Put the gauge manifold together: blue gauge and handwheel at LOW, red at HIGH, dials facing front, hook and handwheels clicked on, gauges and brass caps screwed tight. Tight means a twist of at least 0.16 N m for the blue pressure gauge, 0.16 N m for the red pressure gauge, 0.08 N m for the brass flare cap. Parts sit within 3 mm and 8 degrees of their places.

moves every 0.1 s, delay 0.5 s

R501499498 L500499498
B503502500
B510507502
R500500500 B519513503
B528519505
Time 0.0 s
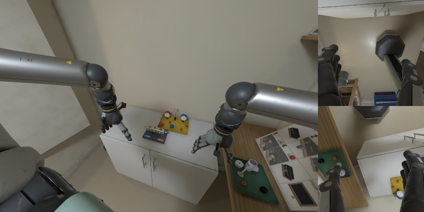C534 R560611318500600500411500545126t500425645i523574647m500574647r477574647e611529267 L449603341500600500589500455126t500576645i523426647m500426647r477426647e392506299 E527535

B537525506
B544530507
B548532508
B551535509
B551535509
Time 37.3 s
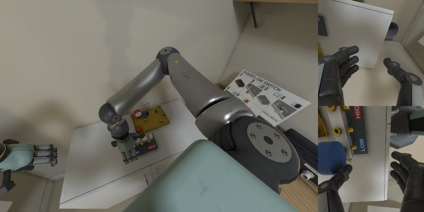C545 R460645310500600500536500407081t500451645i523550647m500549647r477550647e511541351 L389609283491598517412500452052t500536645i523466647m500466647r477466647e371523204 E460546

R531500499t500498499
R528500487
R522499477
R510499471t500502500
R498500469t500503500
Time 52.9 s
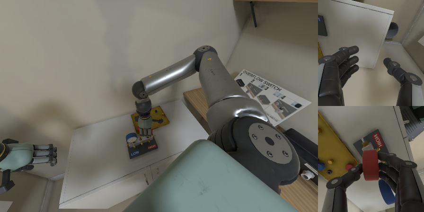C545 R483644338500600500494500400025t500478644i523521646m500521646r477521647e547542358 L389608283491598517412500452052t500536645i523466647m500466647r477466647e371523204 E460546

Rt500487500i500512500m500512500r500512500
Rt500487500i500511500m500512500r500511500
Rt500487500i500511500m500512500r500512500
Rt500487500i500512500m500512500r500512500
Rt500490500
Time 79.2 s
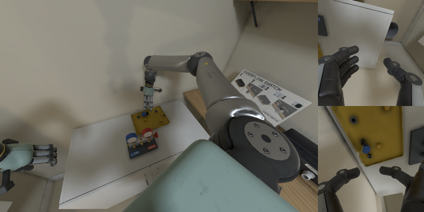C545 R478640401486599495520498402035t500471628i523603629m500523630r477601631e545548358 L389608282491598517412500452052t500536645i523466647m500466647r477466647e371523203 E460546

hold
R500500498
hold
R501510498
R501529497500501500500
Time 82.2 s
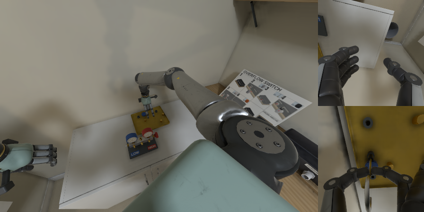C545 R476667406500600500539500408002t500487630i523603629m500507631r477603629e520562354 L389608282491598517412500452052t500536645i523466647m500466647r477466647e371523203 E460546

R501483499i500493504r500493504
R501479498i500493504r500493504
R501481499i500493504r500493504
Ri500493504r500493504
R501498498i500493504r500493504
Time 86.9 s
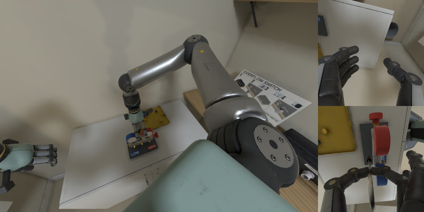C545 R471637339502600495538495408000t500489628i523578645m500506630r477578645e535533356 L389609283491598517412500452052t500536645i523466647m500466647r477466647e371523203 E460546

R501504499
R501504499
R501503499
R499502499
R498502499
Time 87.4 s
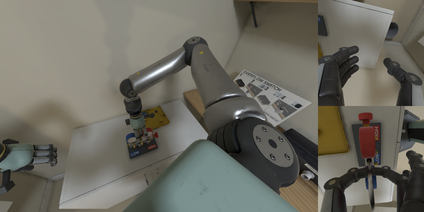C545 R473639333502600495538494407000t500489628i523578645m500506630r477578645e535535356 L389609283491598517412500452052t500536645i523466647m500466647r477466647e371523203 E460546

R498502498
R498501498
R498501498
R499502499
R500505499
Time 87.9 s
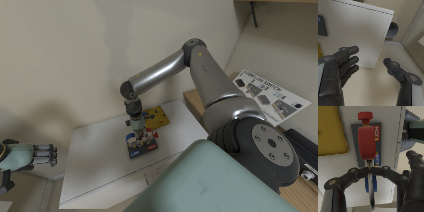C545 R473641333502600495538494407000t500489628i523578645m500506630r477578645e534536356 L389609283491598517412500452052t500536645i523466647m500466647r477466647e371523203 E460546

R501507499
R501505499
hold
hold
hold
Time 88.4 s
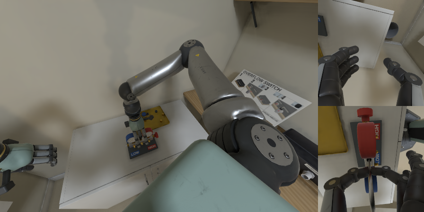C545 R472642332502600495538494407000t500489628i523578645m500506630r477578645e533537356 L389609283491598517412500452052t500536645i523466647m500466647r477466647e371523203 E460546

R502501500e498496499
R502498499e498497499
R502497499e500499500
hold
hold
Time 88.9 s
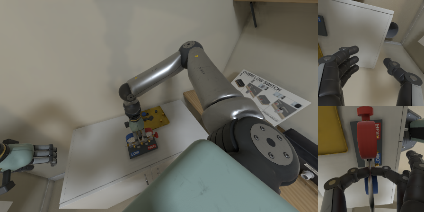C545 R471644333502600495538495407000t500489628i523578645m500506630r477578645e532538356 L389609283491598517412500452052t500536645i523466647m500466647r477466647e371523204 E460546

hold
Rt500508496i500501500m500487491r500501500
Rt500496510i500507496m500497506r500508497
Rt500470520i500514492m500531520r500516491
Rt500447518i500514492m500554519
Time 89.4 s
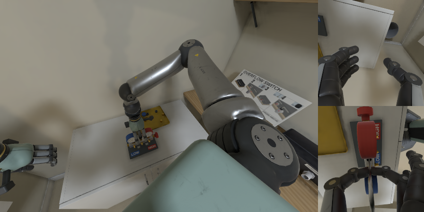C545 R472643332502600495538494407000t500489629i523578645m500506630r477578645e532537356 L389609283491598517412500452052t500536645i523466647m500466647r477466647e371523203 E460546

Rt500445509i500513491m500559510r500513491
Rt500457499i500512491m500544498r500512491
Ri500510492m500524495
Ri500506495
Rt500495498i500503497
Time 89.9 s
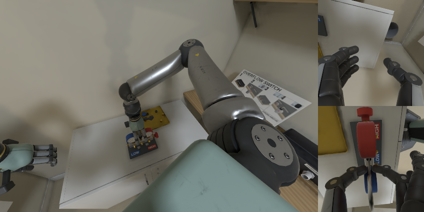C545 R472643332502600495538494407023t500477642i523587640m500518645r477588640e532537356 L389609283491598517412500452052t500536645i523466647m500466647r477466647e371523203 E460546

R508494503499506502500t500501499m500498499r500501499
R519485509498518505500t500505499i500501499m500494500
R531481515497528506500t500509499m500490499
R541484521496532505500t500510499m500490499
R544490526495533503500t500509499m500489499
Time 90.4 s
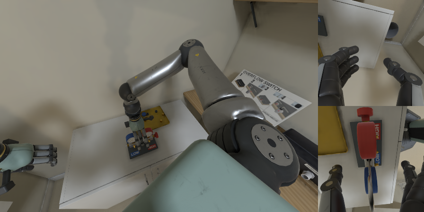C545 R472643332502600495538494407126t500426646i523601630m500573647r477602630e533537356 L389609283491598517412500452052t500536645i523466647m500466647r477466647e371523203 E460546

R542496528496533501500t500508500m500490500e555508488
R539501531496535499500t500507500m500489500e546509487
R535505532496535497500t500506500m500489501e534510489
R532510533497536496500t500507499m500488500e523509491
R526514534498536495500t500507499m500488500
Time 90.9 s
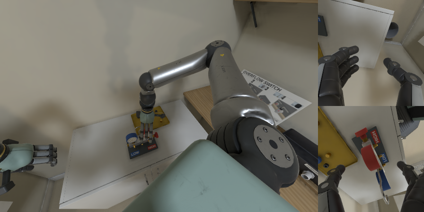C545 R484636339492599492502492400111t500434645i523602629m500563647r477602629e557538356 L389609283491598517412500452052t500536645i523466647m500466647r477466647e371523203 E460546

R520517535499537495500t500508500m500488500
R514521534499537494500t500508500m500489500
R507526533500536494500t500509500m500489500
R501531532501536494500t500509500m500488500
R496535529501535495500t500509500m500495500e468511512
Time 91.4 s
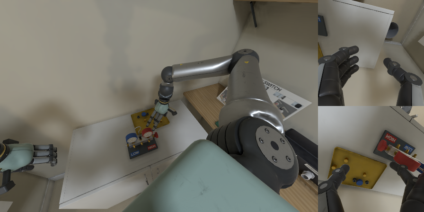C545 R504638356488599491440486421086t500444645i523603629m500548647r477602629e581543349 L389609283491598517412500452052t500536645i523466647m500466647r477466647e371523203 E460546

R492539526502534495500t500509500m500495500e463514513
R490539520503531496500t500510500m500497500e464517511
R492536512503525497500t500512500
R495527505502517498500t500508500m500499500
R498511501t500506499i500499501m500489497r500498501
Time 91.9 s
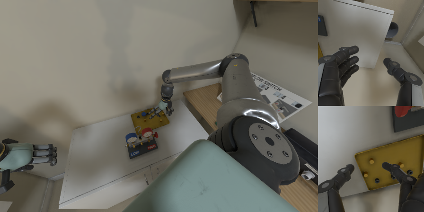C545 R510653377495600496401494486056t500456645i523603629m500529647r477602629e576547352 L389608283491598517412500452052t500536645i523466647m500466647r477466647e371523203 E460546

Rt500501500i500500501m500499500r500501500
Rt500503500
R500499498t500506499i500499501m500496499r500501500
Rt500512497i500494505m500484495r500496504
Rt500502500i500500499m500502500r500500501
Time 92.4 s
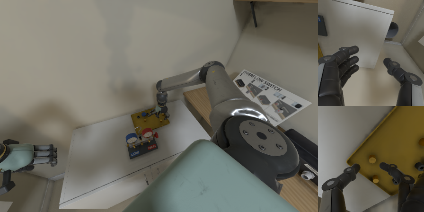C545 R507672385501600499405501532039t500469645i523603629m500526647r477602629e560556356 L389609282491598517412500452052t500536645i523466647m500466647r477466647e371523203 E460546

R499499499i500502498
R499499499500501500500
Ri500502499
R500499498
hold
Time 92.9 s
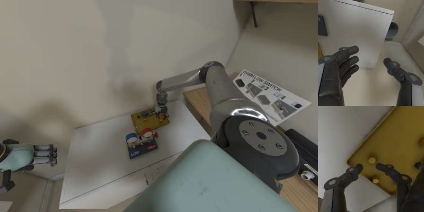C545 R507672385500600500405500531020t500476644i523600631m500514644r477601630e560557356 L389609283491598517412500452052t500536645i523466647m500466647r477466647e371523203 E460546

R500500499
R499504500
R499509501
R499514501
R500516501
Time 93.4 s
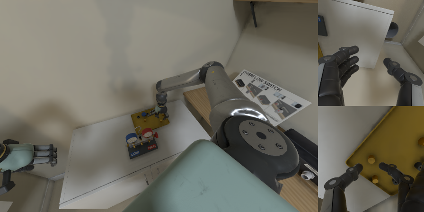C545 R506672385500600500405500532033t500474645i523603628m500524646r477601630e560557356 L389609283491598517412500452052t500536645i523466647m500466647r477466647e371523203 E460546

R501515499
R500512499
R500507499
hold
hold
